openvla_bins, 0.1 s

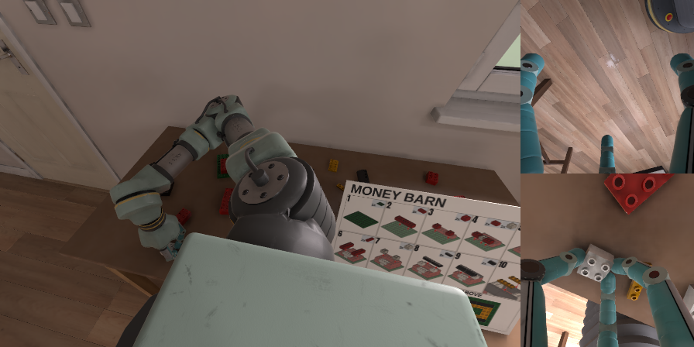R -247 210 600, 0 68 74, 99 12 -11, 24, tips 0 -36 147, 10 7 147, -10 7 147. L -155 703 -222, 0 68 73, 21 -72 66, 142, tips 0 82 147, 71 -41 147, -71 -41 147. Base. Head -78 47. Camera 1364, 0 -68 -73

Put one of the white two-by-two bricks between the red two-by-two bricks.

129 118 121 128 127 127 18 128 128 128 128 128 128 128 128 128 128 128 128 128 128 128 255 128 128 128 128 128 128 128 128 128 128 128 128 128 128
